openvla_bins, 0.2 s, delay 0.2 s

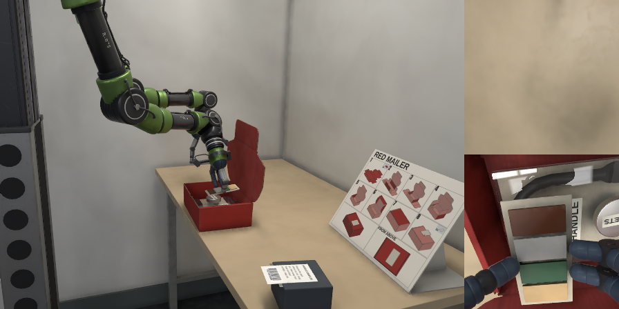R -34 123 1357, 12 95 28, -29 -23 93, 42, tips 0 -28 129, 12 32 131, -12 32 131. L -94 -4 1719, 35 90 26, -87 41 -26, 126, tips 0 90 136, 12 -89 137, -12 -89 137. Base. Camera 553, 2 -97 -24

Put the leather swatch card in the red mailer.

128 141 135 124 126 137 55 128 128 128 128 128 128 128 128 128 128 128 128 128 128 128 255 128 128 128 128 128 128 128 128 128 128 128 128
